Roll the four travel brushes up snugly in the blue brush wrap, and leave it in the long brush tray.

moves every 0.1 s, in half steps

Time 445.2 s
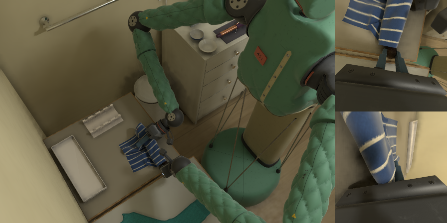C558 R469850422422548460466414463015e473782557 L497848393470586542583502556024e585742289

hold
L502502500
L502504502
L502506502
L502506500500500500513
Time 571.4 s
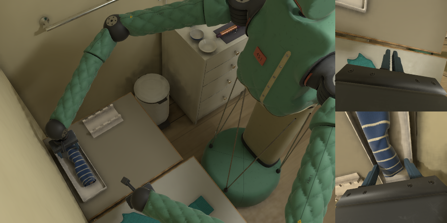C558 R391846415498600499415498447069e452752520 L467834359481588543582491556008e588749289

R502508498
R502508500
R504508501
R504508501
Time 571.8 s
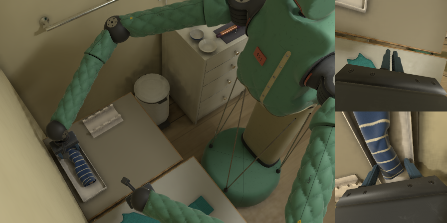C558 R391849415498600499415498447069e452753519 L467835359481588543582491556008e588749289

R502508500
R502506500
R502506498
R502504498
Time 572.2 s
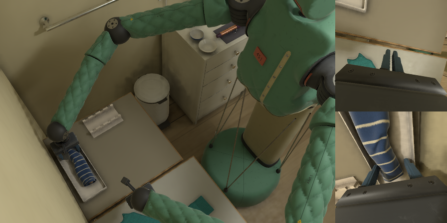C558 R390851415498600499415498447069e452755518 L467834359481588543582491556008e588749289

hold
hold
hold
hold
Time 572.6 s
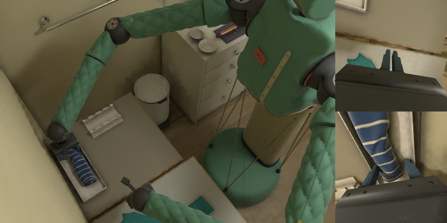C558 R390851415498600499415498447069e452755518 L467834359481588543582491556008e588749289

R503498503500500500497
R505498505
R505496505
R505496503500500502496
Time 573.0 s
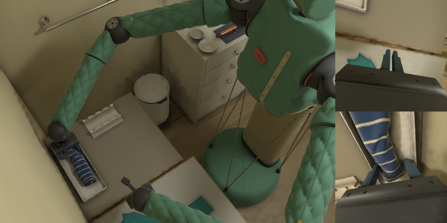C558 R391851416498600499415498447069e452755519 L467835358481588543582491556008e588749289

R506498501500500502509
R506496501
R506496501502500500497
R505498503500500500497
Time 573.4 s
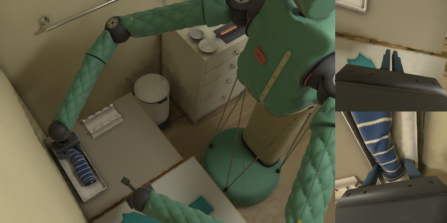C558 R392851416498600499415498447068e452755520 L467835359481588543582491556008e588749289

R506496501500500500500
R505496503500500500497
R506498501500500500497
R505496503500500500497
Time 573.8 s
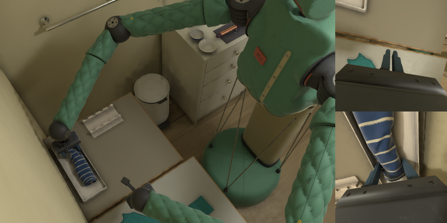C558 R392851416498600499415498447059e453755520 L467834359481588543582491556008e588749289

R504496501500500500497
R502496500500500500497
hold
R502496500500500502497
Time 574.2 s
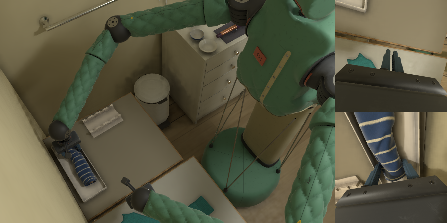C558 R392851417498600499415498447059e453755521 L467835359481588543582491556008e588749289

R502496500500500502497
hold
R502496500500500500497
R502498500500500500497
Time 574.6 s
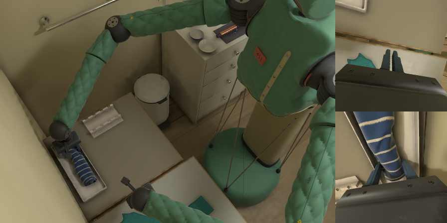C558 R392851417498600499415498447056e453755521 L467834359481588543582491556008e588749289

hold
hold
R502496498500500500497
hold
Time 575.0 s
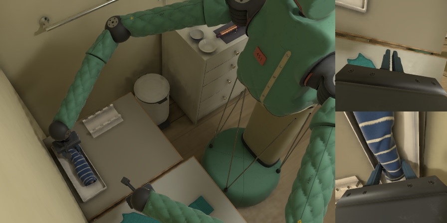C558 R392851417498600499415498447053e453755521 L467834358481588543582491556008e588749289

hold
R504496501500500500497
hold
R502496500500500500497
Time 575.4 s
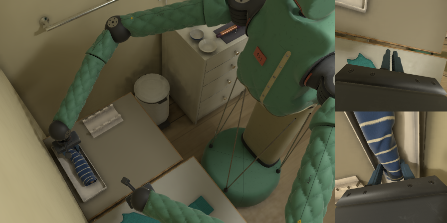C558 R392851417498600499415498447044e453755521 L467835359481588543582491556008e588749289

hold
R502496498500500502497
hold
R504498501500500500497
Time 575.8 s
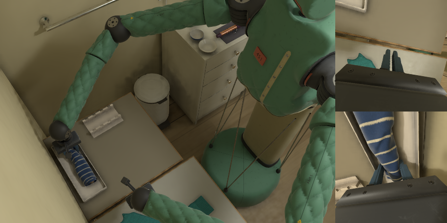C558 R392851416498600499415498447041e453755521 L467834359481588543582491556008e588749289

hold
R502496500502500500497
hold
hold
